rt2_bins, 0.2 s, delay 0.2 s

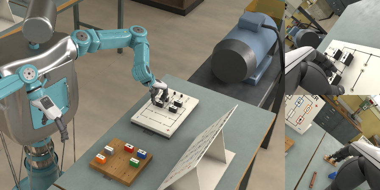R 402 -181 304, 0 0 -100, 100 0 0, 96, tips 15 -12 123, 21 106 124, 4 106 125. L 404 430 98, 0 0 -100, -20 -98 0, 34, tips 15 -22 124, 21 -72 126, 4 -71 126. Base. Camera 1324 -829 1297, -50 62 -60, 75 66 5

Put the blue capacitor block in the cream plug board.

0 128 128 128 128 128 128 0 128 128 128 128 128 128 128 128 128 140 105 129 128 127 69 163 128 128 128 128 128 128 128 128 128 128 128 128
